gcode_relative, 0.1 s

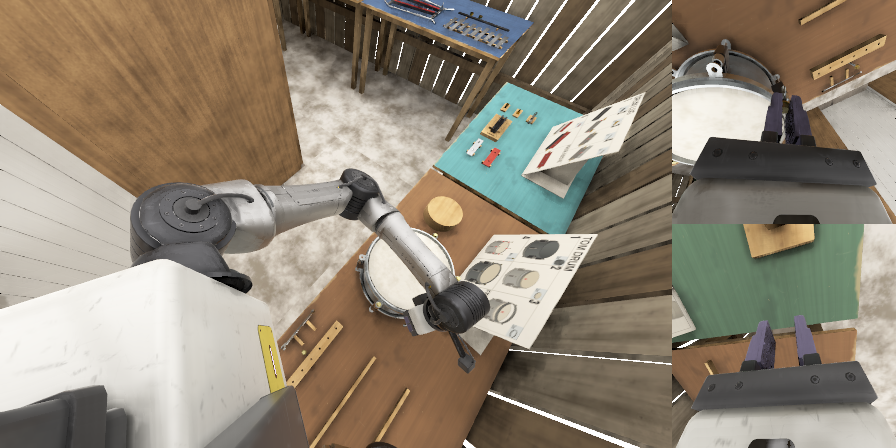R -151 -108 133, -27 -24 -93, -45 89 -9, 27. L 372 16 252, -24 -3 -97, -97 8 24, 9. Base. Head 70 64. Camera 182 58 868, 15 41 -90, 94 -35 0

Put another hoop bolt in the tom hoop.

T2 G91 G1 X14.1 Y-4.5 Z3.7 A1.2 B-0.7 C9.8 S0.0
